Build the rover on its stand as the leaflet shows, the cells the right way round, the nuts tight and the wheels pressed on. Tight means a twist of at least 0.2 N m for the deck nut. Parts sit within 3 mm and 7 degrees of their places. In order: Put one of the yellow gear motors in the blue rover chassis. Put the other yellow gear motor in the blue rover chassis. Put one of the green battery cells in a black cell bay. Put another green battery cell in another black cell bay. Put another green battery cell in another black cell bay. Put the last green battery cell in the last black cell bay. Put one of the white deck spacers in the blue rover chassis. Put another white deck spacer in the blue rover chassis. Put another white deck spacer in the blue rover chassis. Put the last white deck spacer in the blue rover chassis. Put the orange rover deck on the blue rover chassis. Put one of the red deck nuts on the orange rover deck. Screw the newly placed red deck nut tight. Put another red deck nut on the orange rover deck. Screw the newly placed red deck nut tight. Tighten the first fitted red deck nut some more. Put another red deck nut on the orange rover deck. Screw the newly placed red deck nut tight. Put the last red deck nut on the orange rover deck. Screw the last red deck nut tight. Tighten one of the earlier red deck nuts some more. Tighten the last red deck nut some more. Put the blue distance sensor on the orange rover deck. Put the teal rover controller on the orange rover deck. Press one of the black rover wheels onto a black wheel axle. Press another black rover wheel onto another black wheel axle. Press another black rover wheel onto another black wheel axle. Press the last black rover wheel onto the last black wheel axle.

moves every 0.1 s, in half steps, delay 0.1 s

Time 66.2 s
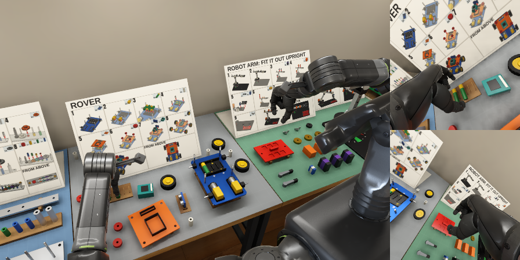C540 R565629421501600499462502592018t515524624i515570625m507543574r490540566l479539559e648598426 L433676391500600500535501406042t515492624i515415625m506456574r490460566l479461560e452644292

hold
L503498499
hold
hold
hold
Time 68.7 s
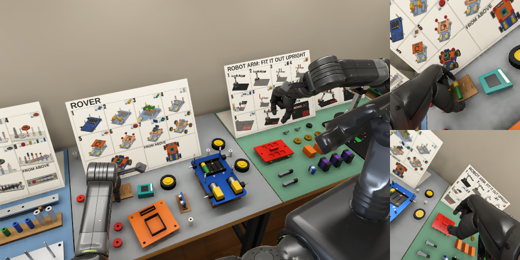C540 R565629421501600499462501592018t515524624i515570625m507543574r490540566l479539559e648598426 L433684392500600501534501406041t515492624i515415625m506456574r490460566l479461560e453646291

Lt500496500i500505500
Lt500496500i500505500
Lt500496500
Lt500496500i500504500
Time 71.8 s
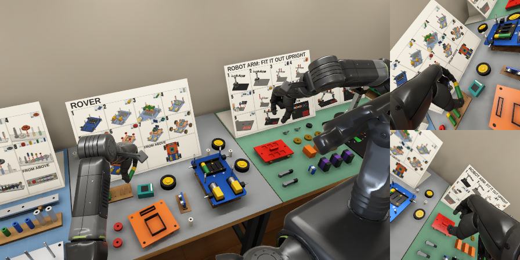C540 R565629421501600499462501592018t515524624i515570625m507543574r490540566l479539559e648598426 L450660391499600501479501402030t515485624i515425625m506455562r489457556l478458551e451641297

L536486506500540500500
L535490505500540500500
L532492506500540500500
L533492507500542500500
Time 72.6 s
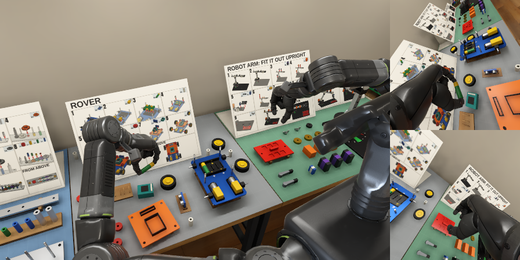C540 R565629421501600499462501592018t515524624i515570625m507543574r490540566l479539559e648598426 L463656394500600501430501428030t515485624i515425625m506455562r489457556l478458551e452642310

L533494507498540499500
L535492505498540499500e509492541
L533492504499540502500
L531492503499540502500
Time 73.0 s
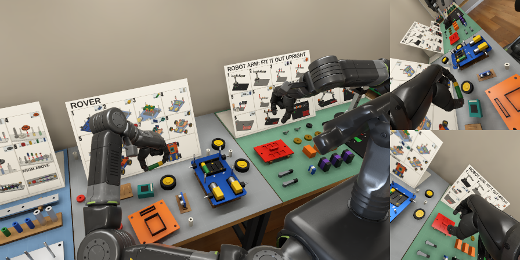C540 R565629422501600499462501592018t515524624i515570625m507543574r490540566l479539559e648598426 L469656395501600500414501450030t515485624i515425625m506455562r489457556l478458551e453642318

L525496502500532500500
L513496501500518500500
hold
hold
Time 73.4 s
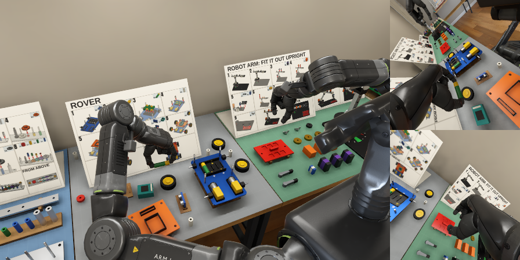C540 R565629422501600499462502592018t515524624i515570625m507543574r490540566l479539559e648598426 L474655396500600500405500469030t515485624i515425625m506455562r489457556l478458551e455641324

hold
hold
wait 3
L513496501500516500500
L524494503500530500500e509488527
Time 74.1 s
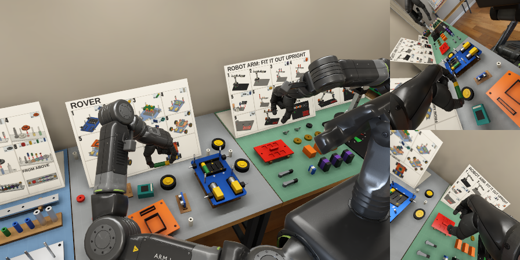C540 R565629422501600499462501592018t515524624i515570625m507543574r490540566l479539559e648598426 L474655396500600500405500470030t515485624i515425625m506455562r489457556l478458551e455641324

L536494506500540500500e510478533
L536494506500540500500e509472530
L538496508500542500500e512474534
L535498508500542500500e513474535
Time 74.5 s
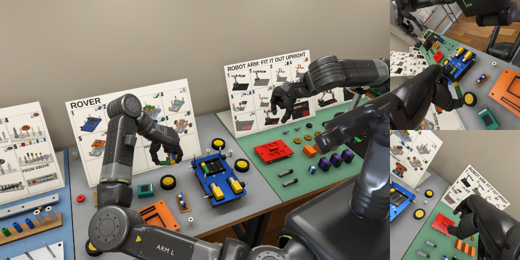C540 R565629422501600499462502592018t515524624i515570625m507543574r490540566l479539559e648598426 L479654397500600500400500492030t515485624i515425625m506455562r489457556l478458551e457638329

L538502510500540500500e517476537
L537502512500540500500e519476538
L539502513500540500500e522474540
L539500513500540500500e524474541
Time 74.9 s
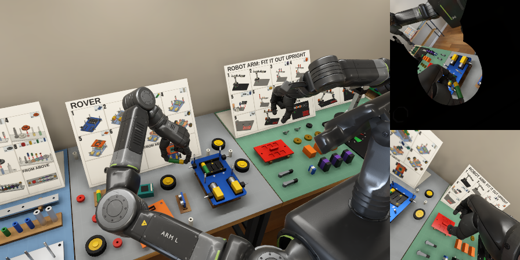C540 R565629422501600499462501592018t515524624i515570625m507543574r490540566l479539559e648598426 L486655399500600500402500520030t515485624i515425625m506455562r489457556l478458551e460633336

L539498513500540500500e525472539
L538500510500540500500e525472539
L537500509500540500500e526472538
L538498510500540500500e528470537
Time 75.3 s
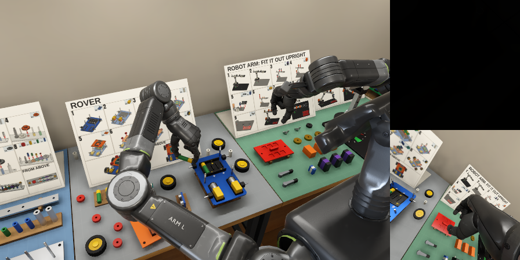C540 R566630422501600499462502592018t515524624i515570625m507543574r490540566l479539559e648598426 L493656401500600500411500546030t515485624i515425625m506455562r489457556l478458551e464627344

L538500510500540500500e533466538
L539500513500540500500e536460537
L539498513502540501500e540454535
L538500510500540500500e541456533
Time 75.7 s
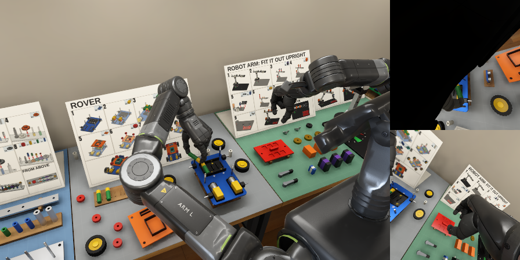C540 R566629422501600499462501592018t515524624i515570625m507543574r490540566l479539559e648598426 L501656404500600500427501568029t515484624i515425625m506455562r489457556l478458551e470620351

L537502509500540500500e542460531
L538512508500538500500e539474532
L534518510502536501500e537484531
L531522508500532500500
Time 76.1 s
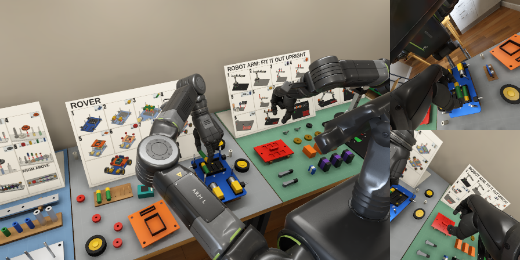C540 R566630422501600499462502592018t515524624i515570625m507543574r490540566l479539559e648598426 L508657406500600499448501585029t515484624i515425625m506455562r489457556l478458551e478613357

L523526505500520500500e523504520
L516530501t500489499r500499500
L506528499
L499530497
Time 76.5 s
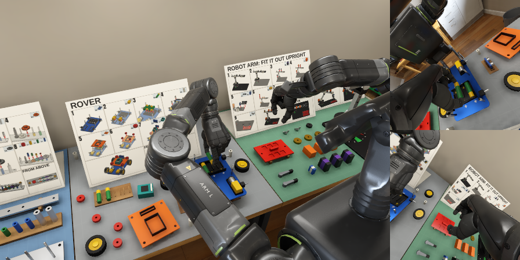C540 R566629422500600499462501592018t515524624i515570625m507543574r490540566l479539559e648598426 L513662408500600500461500592029t515484624i515425625m506455562r489457556l478458551e483613361

L497522498
L498516499
L499506497
hold
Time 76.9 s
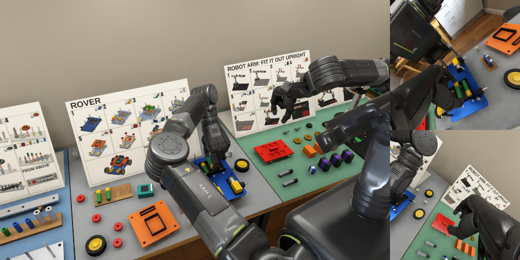C540 R566630422501600499462502592018t515524624i515570625m507543574r490540566l479539559e648598426 L513667408500600499461500592029t515484625i515425625m506455562r490457556l478458551e482616361

hold
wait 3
L498498496
hold
hold
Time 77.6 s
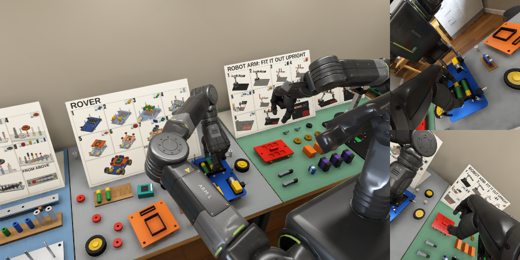C540 R566629422501600499462502592018t515524624i515570625m507543574r490540566l479539559e648598426 L513668408500600500461500592029t515484625i515425625m506455562r490457556l478458551e482616361

hold
hold
L500498500498500499500
L500500500
L500502500497500498500
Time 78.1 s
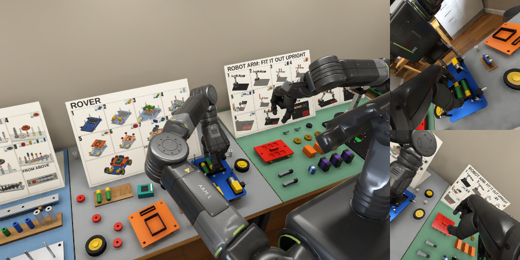C540 R566629422501600499462501592018t515524624i515570625m507543574r490540566l479539559e648598426 L512668408500600499461501592029t515484625i515425625m506455562r490457556l478458551e482616361

L501502498497500498500
L501502498497500498500
L501502498
L500502500
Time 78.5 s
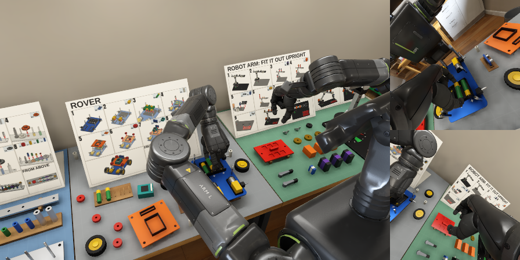C540 R566629422501600499462502592018t515524624i515570625m507543574r490540566l479539559e648598426 L512669408502600497461504592029t515484625i515425625m506455562r490457556l478458551e483617362

L499502497
hold
hold
hold
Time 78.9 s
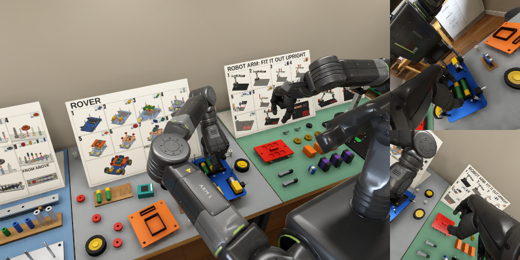C540 R566629422501600499462502592018t515524624i515570625m507543574r490540566l479539559e648598426 L512669408502600497461504592029t515484625i515425625m506455562r490457556l478458551e483618362

Lt500492499i500507499
Lt500497500i500502500
Lt500501500i500499500
Lt500502500
Lt500502500i500498500
Lt500502500i500498500
Lt500505500i500494500m500501502r500501501l500501501
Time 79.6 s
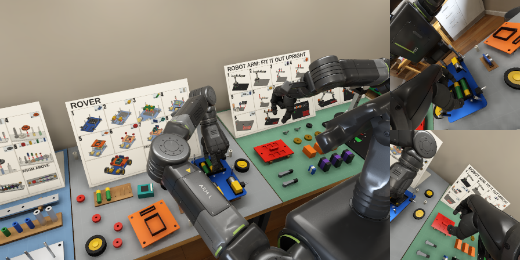C540 R566629422501600499462502592018t515524624i515570625m507543574r490540566l479539559e648598426 L512669408502600497461504592032t515486625i515423625m506455562r490457556l478458551e483618362

Li500494500m500501505r500500503l500500503
Lt500503500m500501506r500501504l500501504
Lm500500506r501503505l501502506
Li500499500m500500506r500502506l501502503
